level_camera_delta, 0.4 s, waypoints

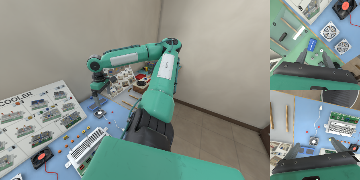R -185 342 424, 0 100 0, -24 0 -97, 110. L -554 433 6, 0 100 -1, 100 0 -2, 55. Base. Head -76 34. Camera 538, 0 56 83, 100 0 0

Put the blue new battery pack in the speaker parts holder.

R500500500500500500500 L485514492500517500500
